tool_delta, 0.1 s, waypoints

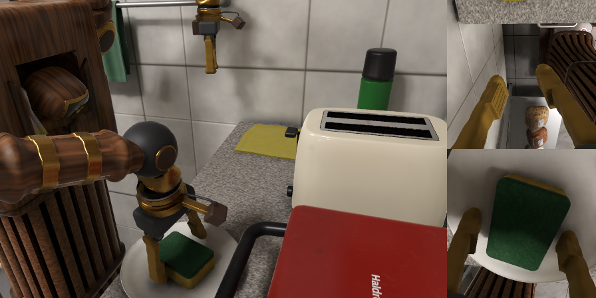R -91 392 409, 6 99 16, -60 16 -79, 85. L -43 209 931, -1 100 0, -9 0 -100, 34. Camera 430, -2 45 89, 100 5 0

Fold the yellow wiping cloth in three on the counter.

R487497409500500499500 L529510554499501450496
